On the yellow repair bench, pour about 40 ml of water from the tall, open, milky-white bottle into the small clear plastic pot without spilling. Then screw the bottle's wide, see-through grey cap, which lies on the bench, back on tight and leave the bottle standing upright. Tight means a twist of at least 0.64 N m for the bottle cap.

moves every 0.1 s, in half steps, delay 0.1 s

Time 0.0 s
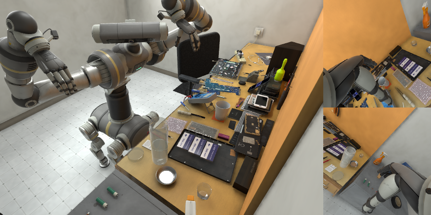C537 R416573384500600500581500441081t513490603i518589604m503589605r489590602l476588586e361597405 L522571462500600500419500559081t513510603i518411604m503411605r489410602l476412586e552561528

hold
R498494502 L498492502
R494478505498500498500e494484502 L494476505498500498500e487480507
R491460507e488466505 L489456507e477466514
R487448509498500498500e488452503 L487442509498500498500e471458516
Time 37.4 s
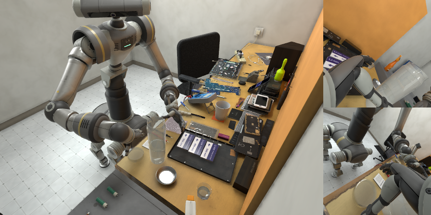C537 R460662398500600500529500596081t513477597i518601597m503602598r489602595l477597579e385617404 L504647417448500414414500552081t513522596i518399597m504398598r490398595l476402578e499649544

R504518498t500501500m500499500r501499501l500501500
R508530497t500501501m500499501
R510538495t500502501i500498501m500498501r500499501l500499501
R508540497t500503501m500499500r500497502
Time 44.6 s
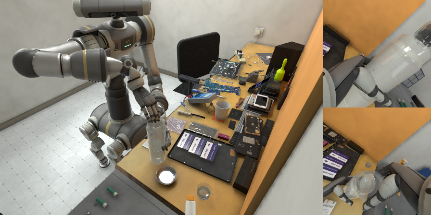C537 R484612392499600500579500439076t513493604i517583606m503580606r490576602l477577591e387560394 L488649390448500414414500552081t512513602i518409603m504423605r490422602l477414587e482648517

R522514496500460500500 Lt501459501i499521504m500511499r500499500l500502501
R522514496500474500500 Lt502456498i499523503m500515498r500503501
R516512497500488500500 Lt501458496i500525501m500521496r500509501l500502501
R510508497500496500500 Lt502455494i500527501m500526495l499500500
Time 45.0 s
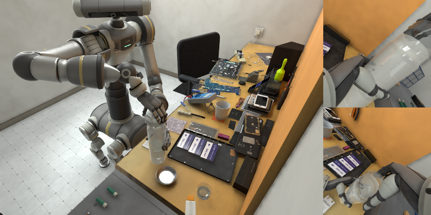C537 R489615391500600500593500463076t512493604i517583606m503580606r490576602l477577591e389561393 L488649390448500414414500552068t513500605i517417605m503422605r490421602l477415587e482648517

Lt501455494r500507500
Li500523501
Li500524501r500507500l500498499
hold
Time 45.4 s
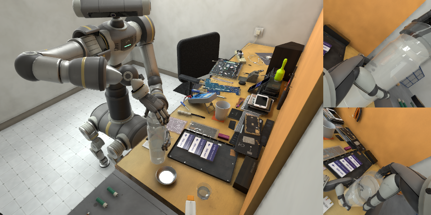C537 R489616391500600500593500464076t512493604i517583606m503580606r490576602l477577591e390561393 L488649390448500414414500552067t513500605i517419605m503423606r489422602l476415587e482648517

R498500498504500500500
R498500494514500501500
R499500490520500504500 Lr501508500l500502501
R501502492520500504500
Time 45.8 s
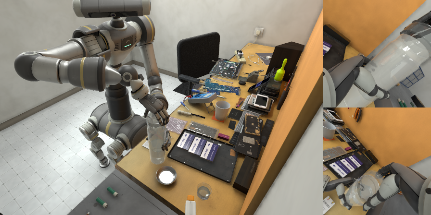C537 R489616391499600507593503464076t512493604i517583606m503580606r490576602l477577591e389561393 L488649390448500414414500552067t513501605i517420605m503423606r489422602l476413586e482648517

R500504494516500501500
R500506496 Lt500456495l500499499
R500506500
R499504508
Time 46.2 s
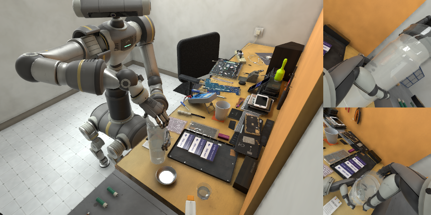C537 R489617390498599516593507464076t512493604i517583606m503580606r490576602l477577591e390562393 L488649390448500414414500552067t513501605i517420605m503423606r490422602l476415587e482648517

R499502510 Lm501525495l500497498
R497502508
R500502506498500500500
R500502506494500500500
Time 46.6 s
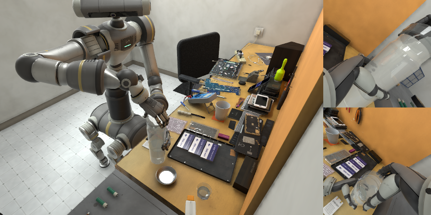C537 R489617391498599515593507464076t512493604i517583606m503580606r490576602l477577591e390562393 L488649390448500414414500552067t513501604i518420606m504424606r490422602l476412585e482648517

R500502506490500499500
R500506504488500499500
R500508504486500499500
R500510504488498499500t501522503
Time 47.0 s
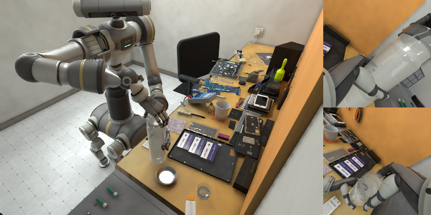C537 R489618392499600507593504464076t511493604i517583606m503580606r490576602l477577591e389562393 L488649390448500414414500552067t512501604i518420606m504424606r490422602l476411585e482648517

R500512500490500499500
R500516496
R500514496
hold
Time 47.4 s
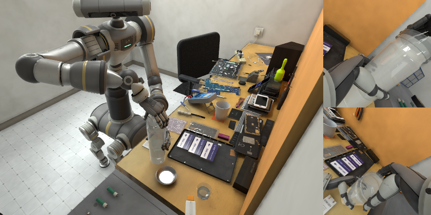C537 R489621392499600502593501464076t512493604i517582606m503580606r490576602l477577591e390563392 L488649390448500414414500552067t512501604i518420606m504424606r490422602l476411585e482648517

hold
R500504498500522500500
R498504498500548500500t502536502i500480502m500483499
R498504500500572500500t503544500i499476501m500481498e534486497
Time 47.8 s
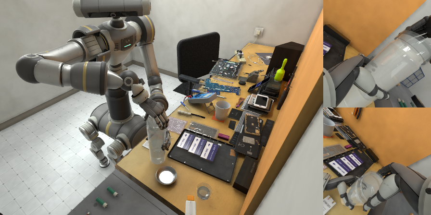C537 R489621391500600501589501454076t511492604i518582606m503580606r490576602l477577591e391562392 L488649390448500414414500552067t512501604i518420606m504423606r490422602l476411585e482648517

R498504500500588500500t503545499i499476501
R498504500500600502500t503545499i499476501
R498504500500610502500m500481498e594476502
R498504502500614500500
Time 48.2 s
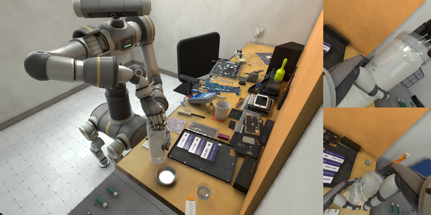C537 R488621392501600502541501409075t511493604i518582606m503580606r490576602l477577591e406558392 L488649390448500414414500552067t512501604i518420606m504423606r490422602l476411585e482648517

R498504502500614500500
R500504502500614502500
R500504502500614502500e587502517
R500504504500614502500e578490522
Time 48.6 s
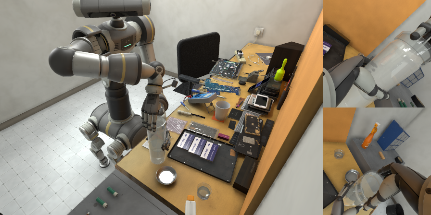C537 R488621392502600501460501409075t511493604i518582606m503580606r490576602l477577591e425557394 L488649390448500414414500552067t512501604i518420606m504423606r490422602l476411585e482648517

R500504502500614502500e568490524
R502504502500614500500e556492523
R502504502500614500500
R502504502500614500500t505544499i499475501
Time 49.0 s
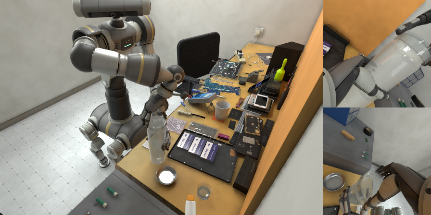C537 R488621393502600499405501469075t511493604i518582606m503580606r490576602l477577591e437556399 L488649390448500414414500552067t512501604i518420606m504423606r490422602l476411585e482648517

R504504500500612500500e514522499
R504504500500612500500
R504504498500614500500
R502504498500612498500
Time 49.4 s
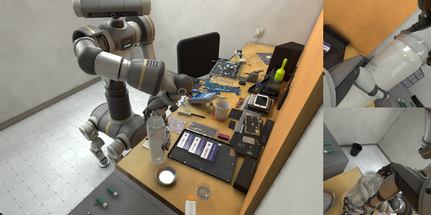C537 R489622393500600498413501550075t513494604i517582606m503580606r490576602l477577591e437561397 L488649390448500415415500552067t512501604i518420606m504423606r490422602l476411585e482648517

R502504498500608498500
R502504498500602500500
R502504496500594500500
R502504496500584498500
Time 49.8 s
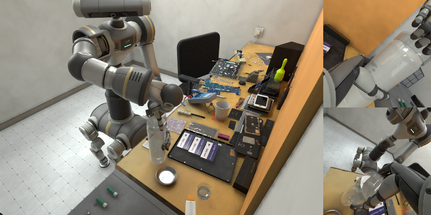C537 R489622393498600498473501596075t513494604i517582606m503580606r490576602l477577591e426563393 L488649390448500415415500552067t512501604i518420606m504423606r490422602l476411585e482648517

R500504496500574498500
R500504496500566500500 Lt501457495r499508500
R502504496500560500500
R502504496500554498500m499478498r500493500
